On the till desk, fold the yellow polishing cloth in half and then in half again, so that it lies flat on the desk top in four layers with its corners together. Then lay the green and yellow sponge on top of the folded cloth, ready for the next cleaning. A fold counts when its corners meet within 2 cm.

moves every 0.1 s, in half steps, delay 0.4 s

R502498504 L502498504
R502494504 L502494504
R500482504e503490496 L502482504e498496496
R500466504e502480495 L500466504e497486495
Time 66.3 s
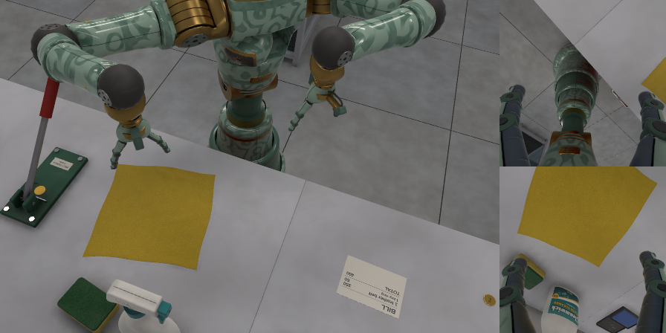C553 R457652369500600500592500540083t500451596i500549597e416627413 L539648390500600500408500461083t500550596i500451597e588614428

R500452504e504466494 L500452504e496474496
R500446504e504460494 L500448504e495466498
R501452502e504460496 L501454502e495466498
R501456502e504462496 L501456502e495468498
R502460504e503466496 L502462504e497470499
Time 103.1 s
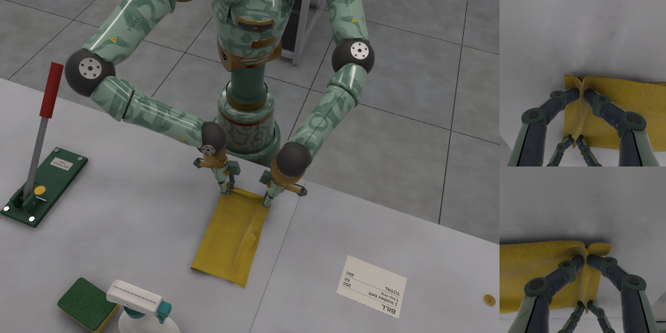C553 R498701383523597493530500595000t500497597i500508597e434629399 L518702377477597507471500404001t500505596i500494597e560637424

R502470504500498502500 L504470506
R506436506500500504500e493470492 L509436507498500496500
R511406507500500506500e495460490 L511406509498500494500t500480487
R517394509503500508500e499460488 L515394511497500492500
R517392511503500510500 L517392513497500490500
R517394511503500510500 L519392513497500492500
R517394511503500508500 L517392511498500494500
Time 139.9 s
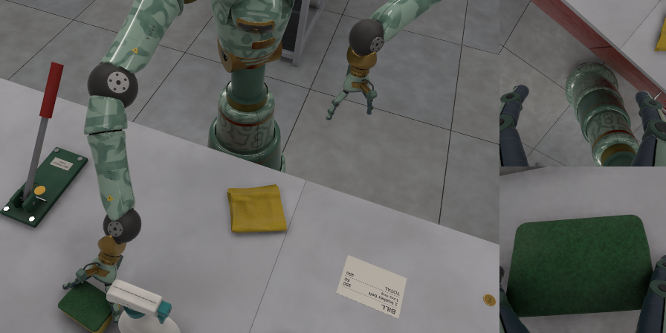C553 R433699316461567437415500553083t500438588i500562590e445631393 L562662408501598479403496478083t500547597i500453597e607591451

Ri500501498 L500498502
Rt500501500i500510492
Rt500501501i500504497
Rt500507503i500496503
Rt500509503i500491506
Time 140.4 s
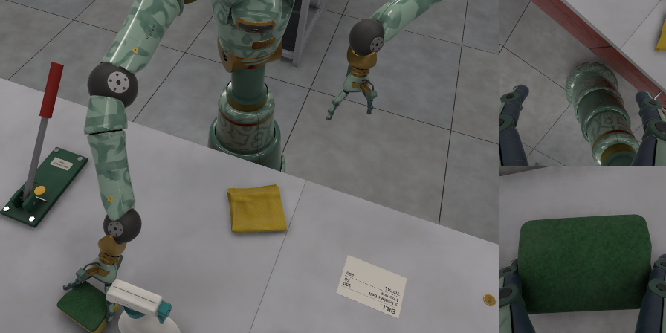C553 R433699316461567437415500553083t500451596i500560591e445631393 L562662408501598479403496478083t500547597i500453597e607591451

Rt500509503i500491506
Ri500493504
Rt500509501i500483506
Rt500517499i500480506
Rt500518498i500480505
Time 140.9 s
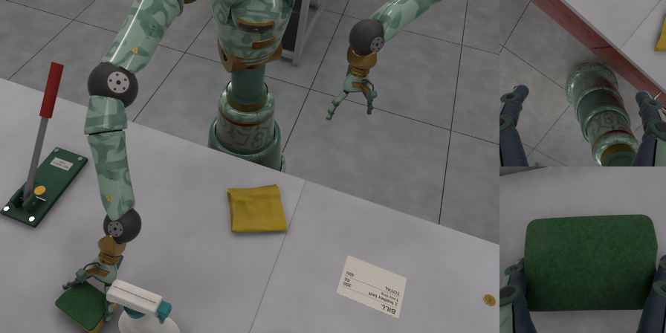C553 R433699316461567437415500553083t500456598i500560592e445631393 L562662408501598479403496478083t500547597i500453597e607591450

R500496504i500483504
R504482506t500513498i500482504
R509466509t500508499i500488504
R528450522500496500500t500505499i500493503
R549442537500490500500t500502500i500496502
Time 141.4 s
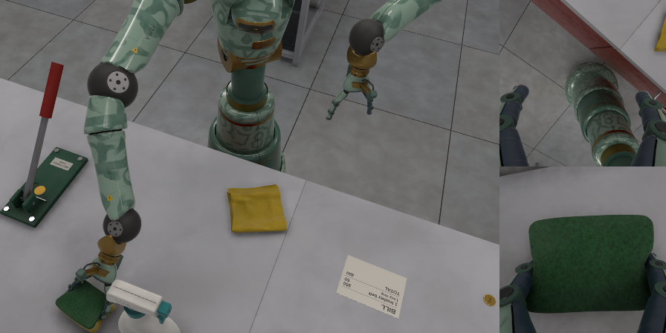C553 R433699316461567437415500553070t500467598i500548596e445631393 L562662408501598479403496478083t500547597i500453597e607591450

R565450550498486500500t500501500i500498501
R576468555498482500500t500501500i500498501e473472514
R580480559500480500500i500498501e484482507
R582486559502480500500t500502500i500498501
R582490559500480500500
